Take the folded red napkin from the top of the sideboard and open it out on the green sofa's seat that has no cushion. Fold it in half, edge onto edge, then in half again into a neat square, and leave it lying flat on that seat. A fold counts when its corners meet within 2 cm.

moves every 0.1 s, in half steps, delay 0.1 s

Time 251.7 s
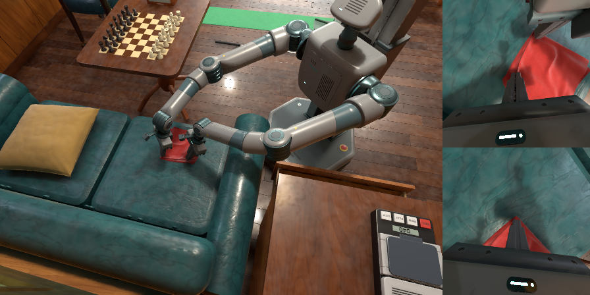C561 R412787395476596487453500588000e483713468 L447790391461592492455489588002e546705360

R485508490
R492518494
R500520497
R501518498
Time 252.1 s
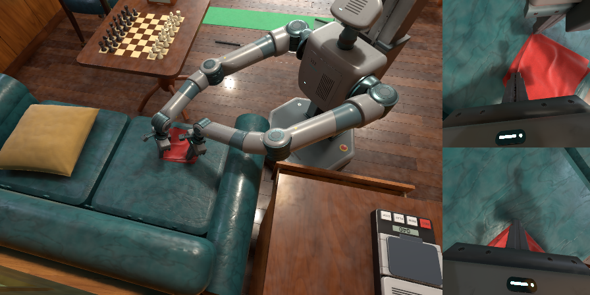C561 R410790393474596486453500588000e484714465 L447790391461592492455489588002e546705360

hold
hold
hold
hold
L504500501500500500510
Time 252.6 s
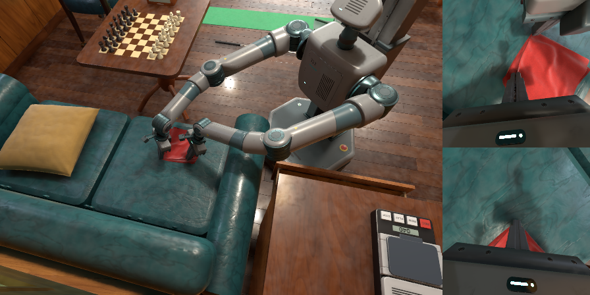C561 R410791393474596486453500588000e484714465 L447790391461592492455489588002e546705360

L504498501500500500516
L503496500
R503498503 L501492498501500498500
R503488503 L503484500503502497500
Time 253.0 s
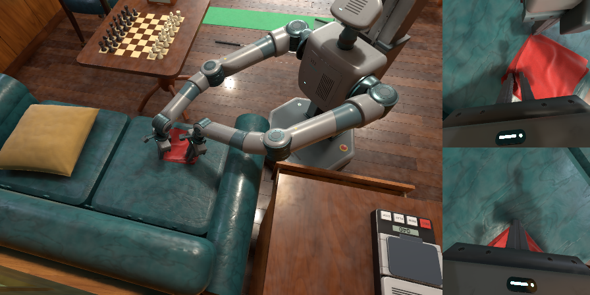C561 R410791393474596486453500588000e484714465 L447790391462592492455489588018e546705360

R506474505 L503474500502504494500
R509454508500502500500 L506462499503506490500
R517438514498504499510 L507454501504508485497
R529440534497514497507 L509456502504510485500
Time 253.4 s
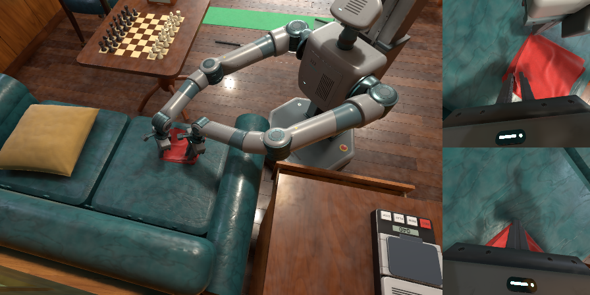C561 R411784394474596486454500589009e482712469 L447784391467594495457490590015e546703360

R544452560494526495500 L512466502504514485497
R556466583492536491504 L515478504503516490500
R563472593489542488506 L516486506502516491500
R566474599490544487500e486490631 L518488507502516491500
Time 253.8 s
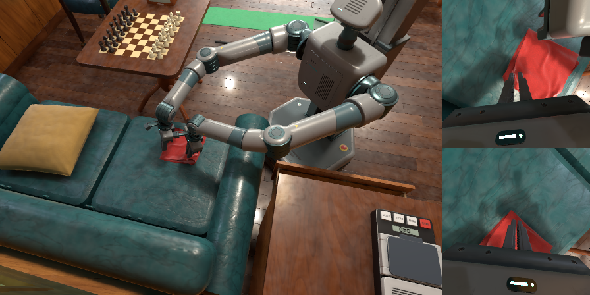C561 R418779405475596487469505595010e478709487 L449781392472596499463490592012e546701361

R569478598489544485503 L518490507502516491496
R575482595487544487500 L518490507502518491500
R581488587485542487504 L515492507501518493500
R594498572479540491500 L516494508499518494500
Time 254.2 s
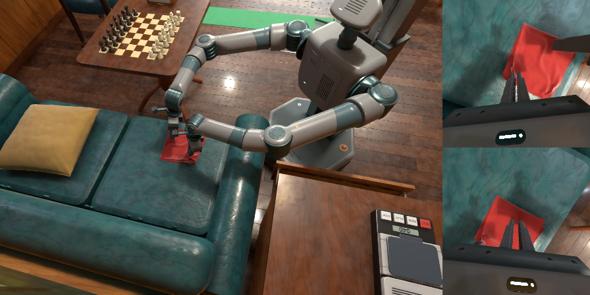C561 R429776419477596485492513599017e477708508 L451780393476597502472491595005e546701361

R605508558474538494503 L515496510499518494495e494500511
R615518546470536496500 L515498510499518494500e498496509
R616520538468534497500 L515498507499518494500e499498507
R604518531471528497500 L514498509498516496500
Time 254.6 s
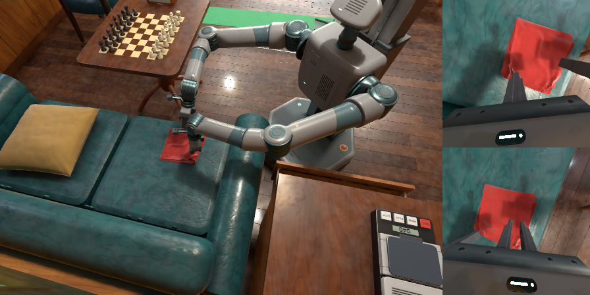C561 R446778428475594476513528595020e480713527 L453780394480598504481492598000e546700361

R582514523477522497500 L513498506500512497500
R553508515
R528504507493506496503
hold
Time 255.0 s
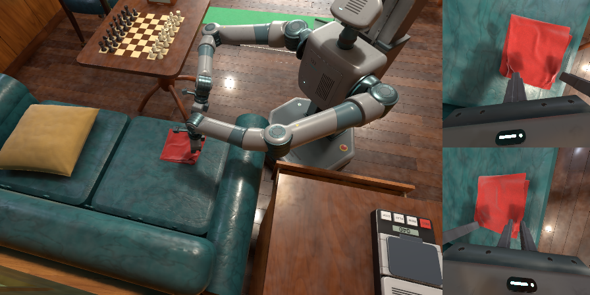C561 R456780431474591469522537590023e484716536 L455780395481598504486493599000e546700361

hold
hold
hold
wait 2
R506500489507502504494 L496500489498500499500
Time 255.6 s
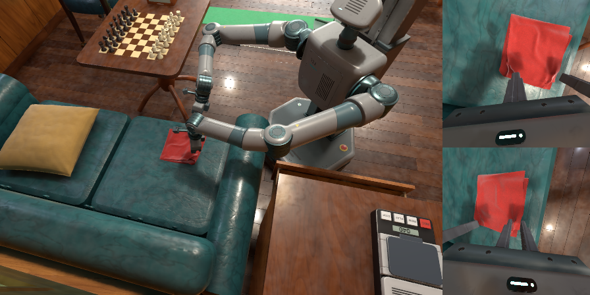C561 R456781431474591468522538590023e484716537 L455780395481598505486493599000e546700361

R512502482518502507486 L490504474498500496500
R522508467531504510500 L483510455495500493500
R527512458541504510492 L477516443495500491500
R528516456545504508500 L476522444494500492500
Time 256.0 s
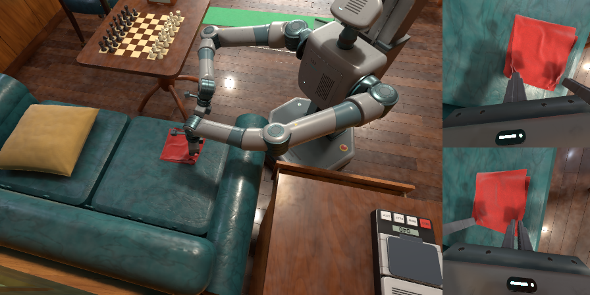C561 R459782427471594480523527594000e481716525 L452781390485599503486495599000e544702365

R527520460545504506500e479494356 L480526452495500493500
R521524468540504502500 L488532467
R518528476533502498500 L492534481
R510526485523500498500 L496532489
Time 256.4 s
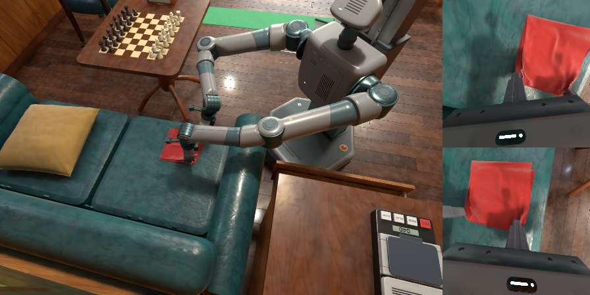C561 R462787421469595504524504597000e478715504 L449787383488599501486497599000e542707376

R506524492 L499528494
R504520498506500499500 L501522498
R503514500 L503516500
L504510501
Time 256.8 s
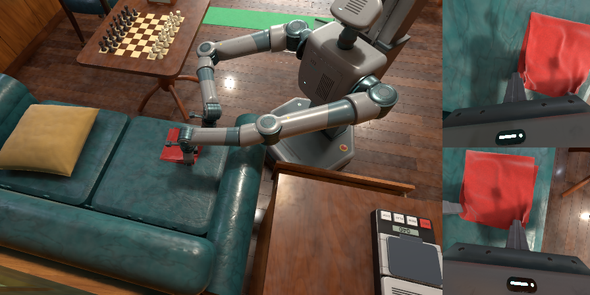C561 R463790421470595508524500597000e478717500 L448791383488599501486497599000e541710380

hold
hold
R501498498
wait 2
L506500499
R502500501 L506502499
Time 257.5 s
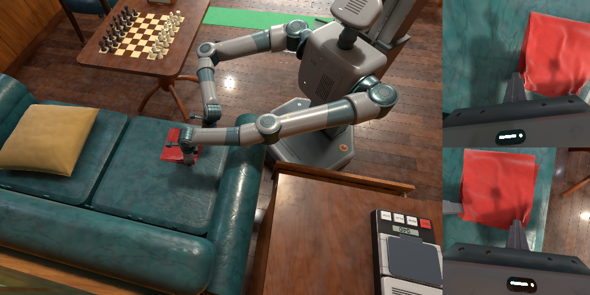C561 R463790420470595508524500597000e478717500 L448791383488599501486497599000e541710381

hold
hold
R502498501
R503498505
R505498509
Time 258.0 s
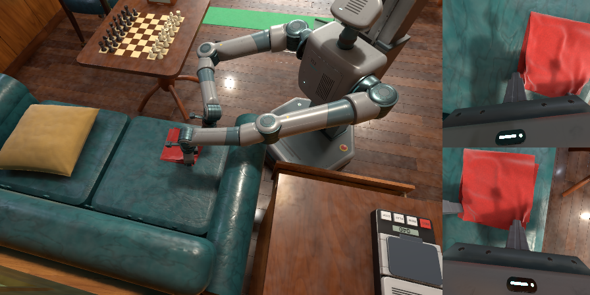C561 R463790421470595508524500597000e478717500 L448791383488599501486497599000e541711381

R505498512
R505498512
R504498511
R504498508
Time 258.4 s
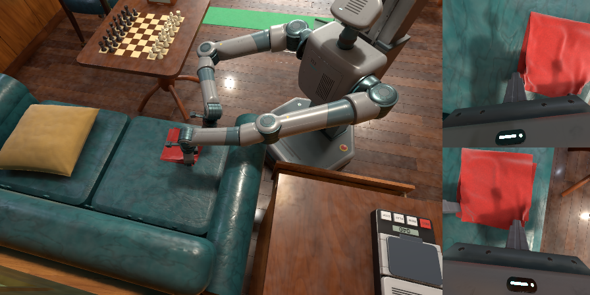C561 R464790422470595507524500597000e478717502 L448791383488599501486497599000e541711381

hold
hold
hold
R500492500
R500484500
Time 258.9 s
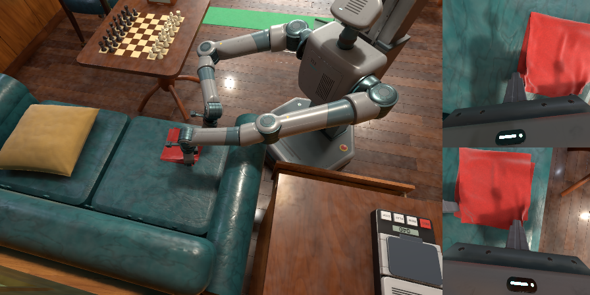C561 R464790423470595507524500597000e478717502 L448791383488599501486497599000e541711381

R499472502498500496500
R499468502495500491510
R496470505491498480508
R494478508486498470512
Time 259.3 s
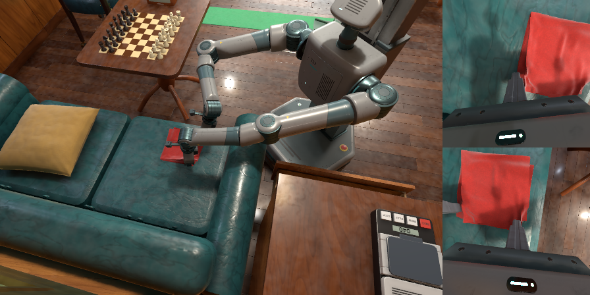C561 R463786424474596505524501597008e478715504 L448791383488599501486497599000e541711381

R491482508482498462500
R490484510480498458506
R489482507479498457500
R489482507477498458500
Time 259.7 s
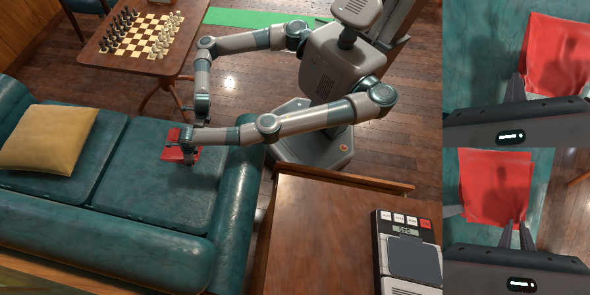C561 R462784425492600497523505597018e478715512 L448791383488599501486497599000e541711381

R492482506481498463500
R493486505484498472500
hold
R499494502496500492503
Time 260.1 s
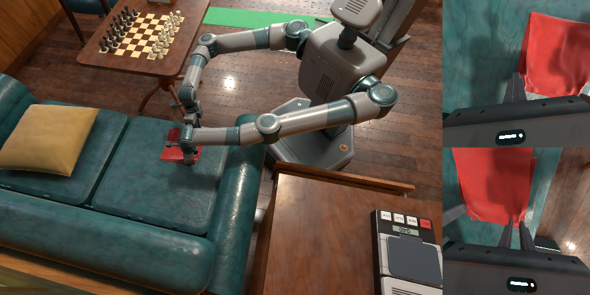C561 R460782426512598487524510597018e479716515 L448791383488599501486497599000e541711381

hold
hold
hold
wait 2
R499506504501500508500
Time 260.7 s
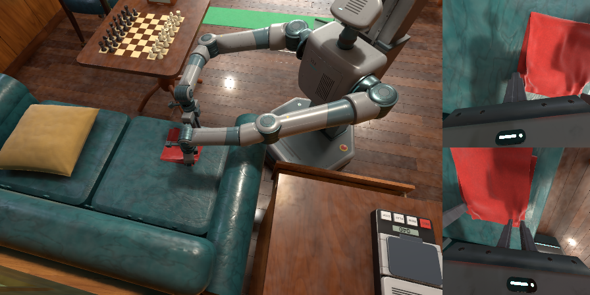C561 R460782426514598486524510597021e479716515 L448791383488599501486497599000e541711381

R496516507503502515500
R495528512505502525500
R493536512507502529500
R495536509507502524500
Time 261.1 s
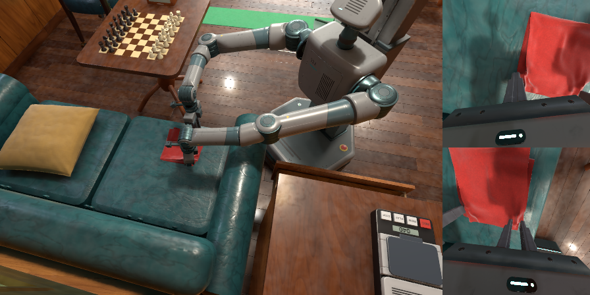C561 R459785428504599488524510597021e479717517 L448791383488599501486497599000e541711381

R498530506
R500524503
R500516500500500503500
hold
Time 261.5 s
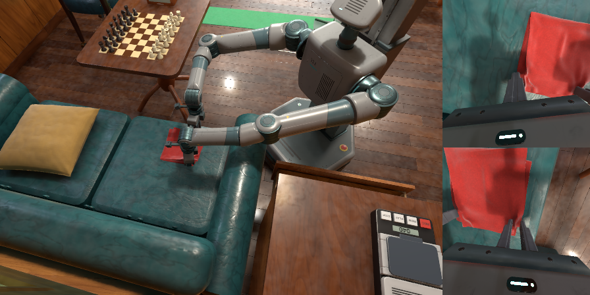C561 R459790428498599490524510597021e480719518 L448791383488599501486497599000e541711381

hold
hold
hold
R503498500500500500490
R503498500500500500490
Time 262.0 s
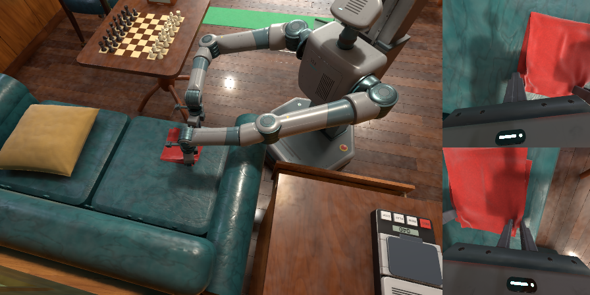C561 R459791428497599490524510597016e480719518 L448791383488599501486497599000e541711381

hold
hold
R500498500500500500496
hold
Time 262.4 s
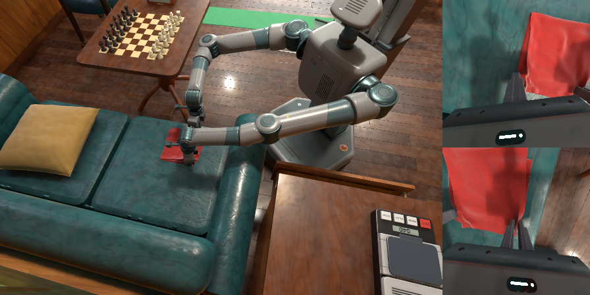C561 R459791428497599490524510597004e480719518 L448791383488599501486497599000e541711381

hold
hold
R503498500500500500495
hold
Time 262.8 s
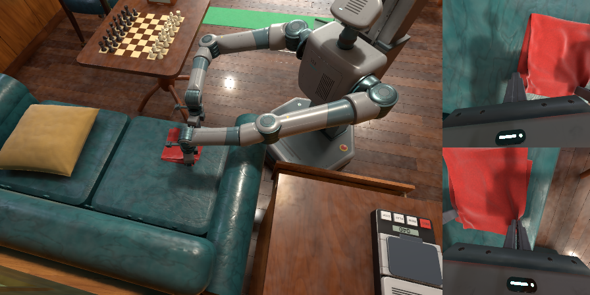C561 R459790428497599490524510597002e480719518 L448791383488599501486497599000e541711381

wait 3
R500500500
R500498500500500497500 L506498499
R500496500498500490500 L507492501
R501492498495498478500 L509484502
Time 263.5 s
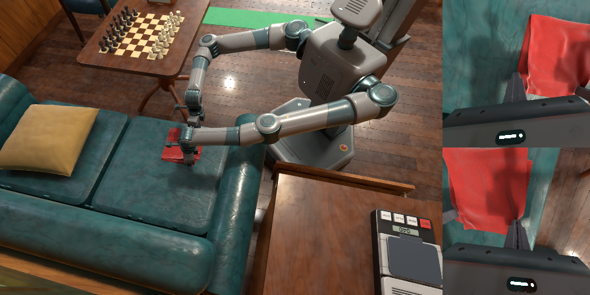C561 R459790428499599490524510597002e480719518 L448791383488599501486497599000e541711381

R501488498491496467500 L509472502
R500484497489496457500 L509464505
R500482497488494454500 L509460505
R500482497489496457500 L509462505
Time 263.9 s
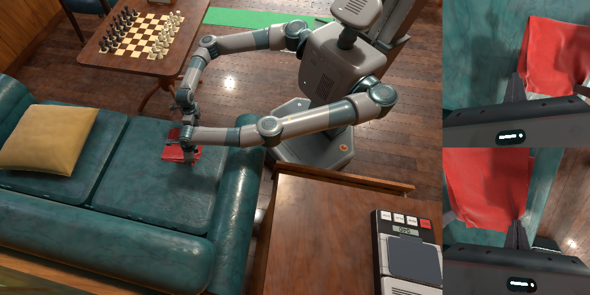C561 R459789428519597485524510597002e480720516 L449787383487599500486498599000e542707375

R500484497489496463500 L507468504
R501486498493498474500 L511476509500504500500
L515484520500510503500
L522488539499520504500e512484460
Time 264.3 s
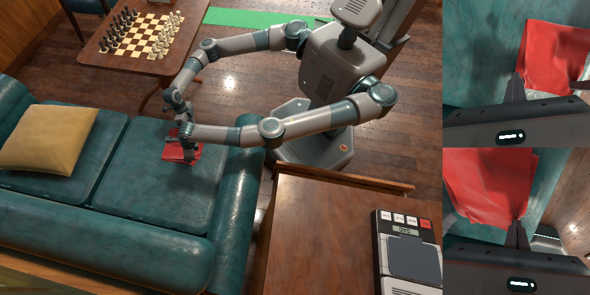C561 R458787428536591481524510597002e480721512 L450783385487599501487498599000e542705372

L531490557498530509500e517482444
L540490571498538512500e516480443
L545492581498544512500e519484448
R501498498500500500500 L544494582498544512500e516488461
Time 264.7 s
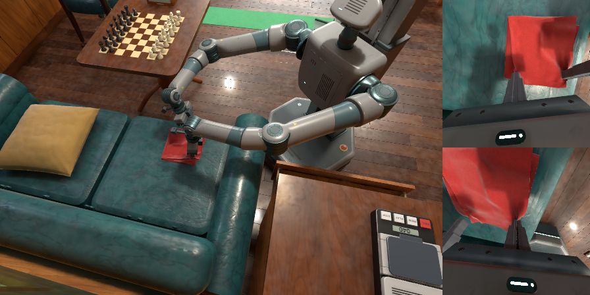C561 R458787428537591481524510597002e480721512 L455782394482598502506499600000e545701362

L539498581498544512500e509494476
L536506576498540509500
L528514573498536506500
R502496501 L523518563496530505500
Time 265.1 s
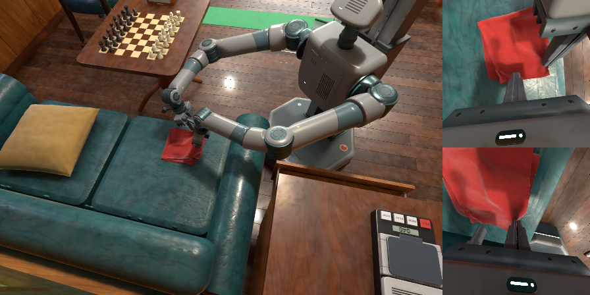C561 R458787428537591481524510597002e480721512 L460783407477597505528502596000e546700359

R502496501 L518524551495526503500
L514526537496518502500
L509524520
L505518509
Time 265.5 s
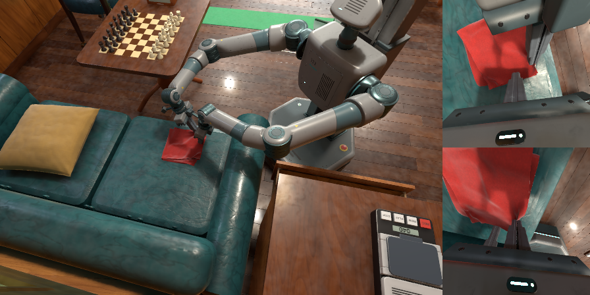C561 R458787428537591481524510597002e480721512 L463787414477597505539505592000e546702361

hold
hold
hold
hold
R503502500502500507500
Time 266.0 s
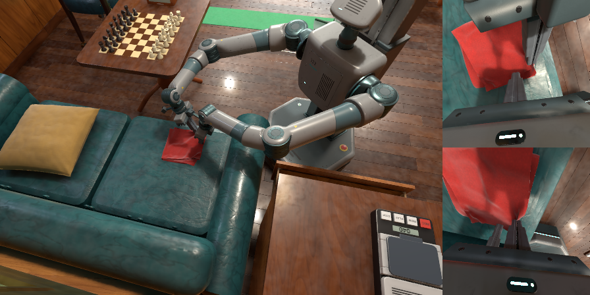C561 R458787428537591481524510597002e480721512 L463788414477597505539505592000e546703362

R502506501504502514500
R503512503505502525500e499490517
R503514503507504532511
R505512504507502529500
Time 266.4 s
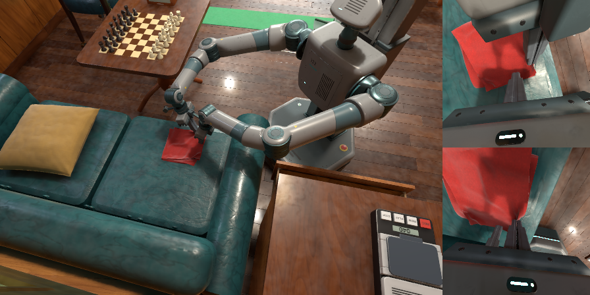C561 R459789428524596484524510597013e480720515 L463788414477597505539505592000e546703362

R504508501503502521500
L501500498
R501498498501500506500 L501504498
R503494500 L500510500
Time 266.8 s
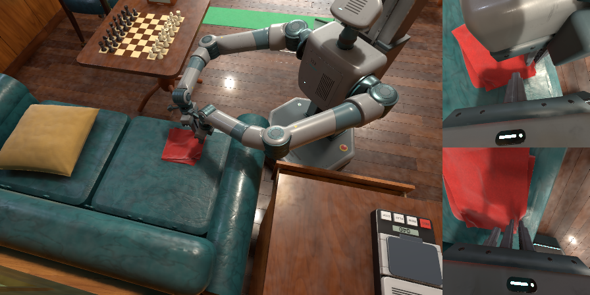C561 R459790428518597485524511597013e480719517 L463789414477597505539505592000e546703362

R503492500 L500514500
R503492500 L500514500
L500510500
hold
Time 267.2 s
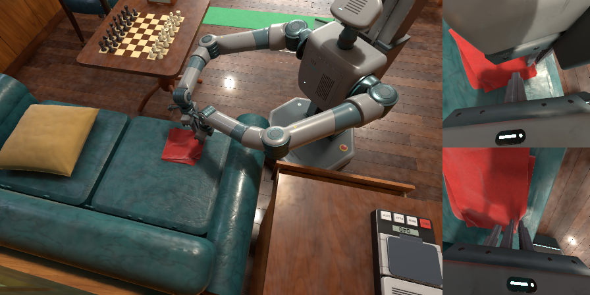C561 R459789428517597485523510597013e480719517 L462791414477597505539504592000e545705362

hold
L503502500
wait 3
R503498500
R504498501500500500495
hold
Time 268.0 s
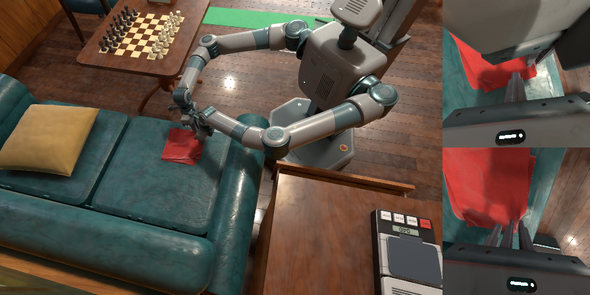C561 R459789428518597485523510597006e480719517 L462791414477597505539505592000e545705362

hold
hold
R501498498500500500495
hold
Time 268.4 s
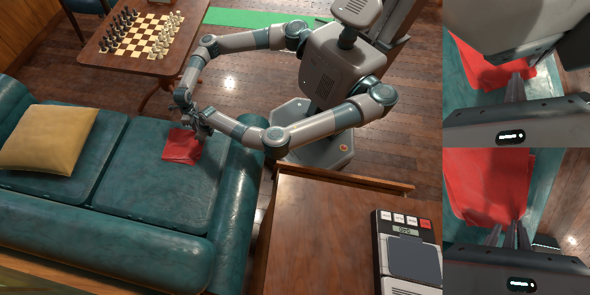C561 R459789428518597485523511597002e480719517 L462791414476597505539505592000e545705362

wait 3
R503496500498500496500
R503492500496500489500
R503486500495498478500
R501482498493498471500
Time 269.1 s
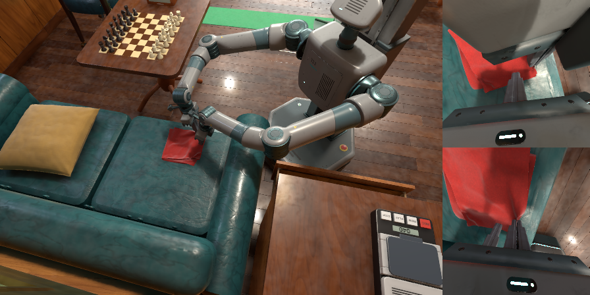C561 R459788428522596484524511597002e480719517 L462791414476597505539505592000e545705362

R503482497493496471500
R501484498493498476500
hold
R503492500
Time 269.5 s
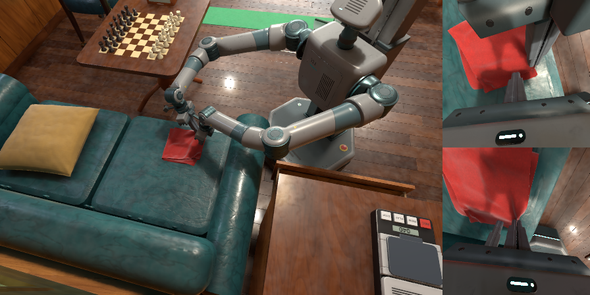C561 R459786428535592481524511596002e479720514 L462791414477597505539505592000e545705362

R503496500
hold
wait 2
R502502501502500507500
R500508500504500514510
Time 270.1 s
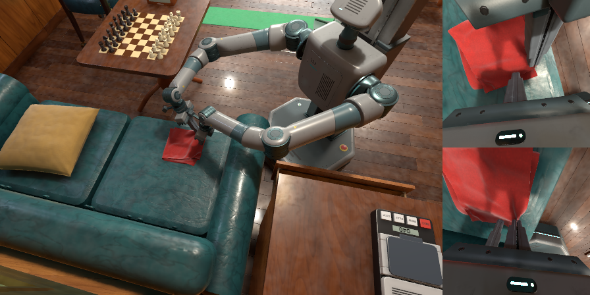C561 R460786428536591481524511596002e479720514 L462791414476597505539505592000e545705362

R499514502508502525505
R499518502509504533504
R499514502507504529500
R500508500503502521500 L501500498
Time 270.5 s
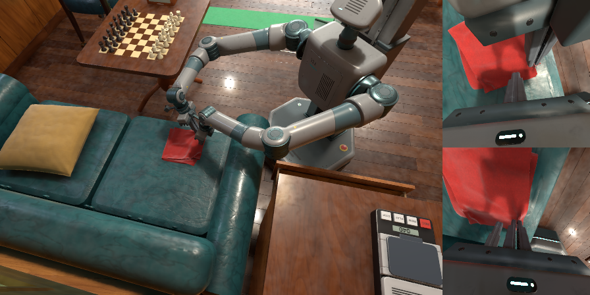C561 R459789428522596484524510597016e480719516 L462791414477597505539505592000e545705362

R499494502 L501492498
R498482499501500506500 L503482497
R497472495503500503500 L503470490
R497466487506500502500 L502462481e502476488
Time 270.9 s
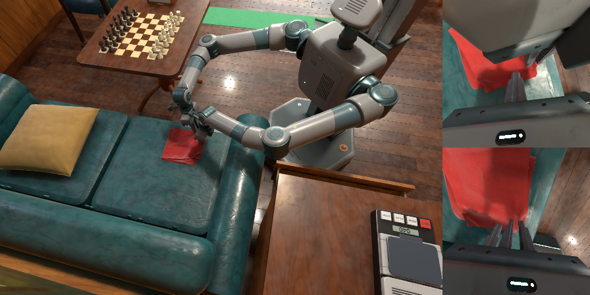C561 R459788428518597485524511597016e479718517 L462790414477597505539505592000e546704362

R495472475512500502500 L501468464500500497500
R492482465516500503500 L498480449
R492492462517502504500 L495488447499502494500
R494496466515500504500 L497494453
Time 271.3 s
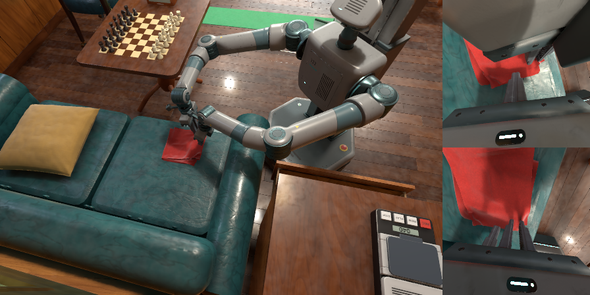C561 R458784424517598491524505597016e478715508 L462785408478597505539504592000e547701358

R497498479510500503500 L499496470
R499496489 L501498486498500499500
hold
L501498498
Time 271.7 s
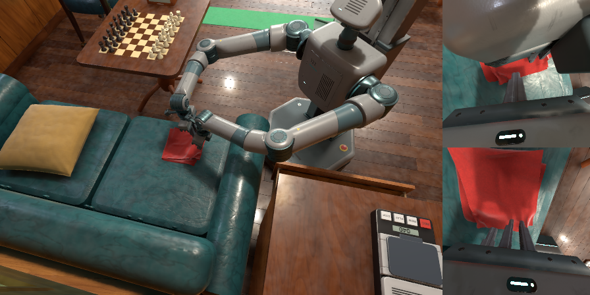C561 R457784421515599496524500597016e478715503 L462785404479598505540504592000e547701357

hold
hold
R502504501 L502498510
R502510504 L505500522500500503500
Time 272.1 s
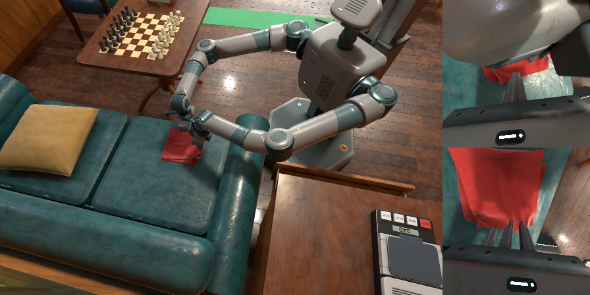C561 R457784421515599496524500597016e478715503 L462785403480598505540504592000e547701358

R504520508 L507502539502500504500
R504526511 L507504548502500507500
R504526508 L507508545
R503524505 L506510534
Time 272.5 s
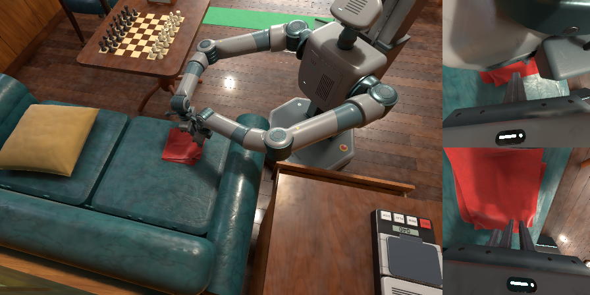C561 R457788422515599496524500597016e478717504 L462786409477597505540504592000e546702359

R502520501 L503510521
R502516501 L503508513
L502506507
hold
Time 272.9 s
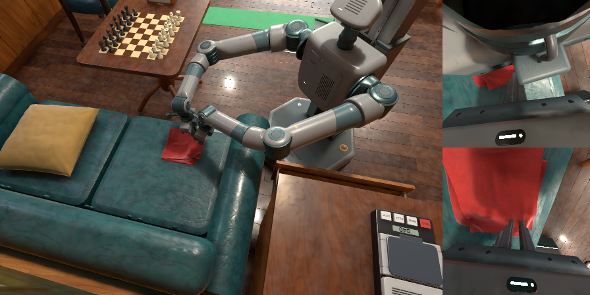C561 R457791423515599496524500597016e478718504 L463788413477597505540505592000e546703361

hold
hold
hold
hold
R503502500502500501494
